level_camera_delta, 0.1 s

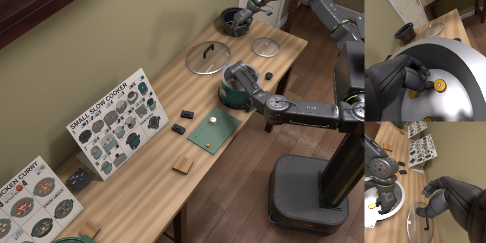R 259 1080 1319, 1 100 -1, -95 0 -32, 35, tips 13 15 104, 20 63 105, 5 63 105, -8 34 55, -18 33 50. L 295 1332 1253, 18 98 -2, -7 0 -100, 13, tips 16 -26 105, 20 -53 105, 5 -49 104, -9 -34 55, -18 -33 50. Base. Camera 1399, 0 80 60, 100 0 0

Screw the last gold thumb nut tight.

R500500499500500500501t500500500m500500500r500500500l500500500 L501502498499500500545t503533497i500491500m500483500r500500500l501500500 B500500500
